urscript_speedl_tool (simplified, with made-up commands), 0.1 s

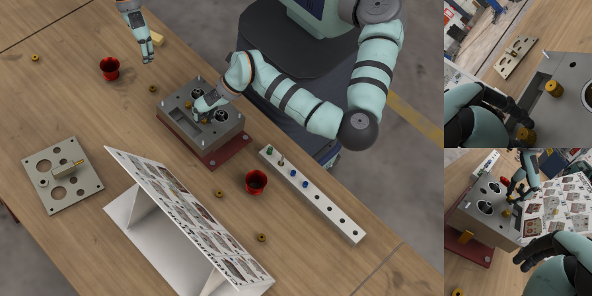R -131 1177 978, 1 100 0, 38 0 -92, 54, tips 13 6 105, 18 73 105, 3 72 105. L 30 1228 804, 0 100 0, 91 0 42, 1, tips 5 -29 105, 22 -48 106, 6 -38 58. Base. Camera 2143, 5 86 50, 100 -6 0

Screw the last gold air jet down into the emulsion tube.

right: speedl(in_tool([0.000, 0.000, 0.000, 0.00, 0.00, 0.00]), a=5)
right: rq_move(83)
right: set_thumb([0.000, 0.000, 0.000])
right: set_index([0.000, 0.000, 0.000])
right: set_middle([0.000, 0.000, 0.000])
left: speedl(in_tool([0.000, 0.000, 0.000, 0.00, 0.00, 0.00]), a=5)
left: rq_move(243)
left: set_thumb([0.004, 0.022, 0.008])
left: set_index([-0.018, -0.014, 0.006])
left: set_middle([0.000, 0.000, 0.000])
set_base([0.000, 0.000, 0.00])
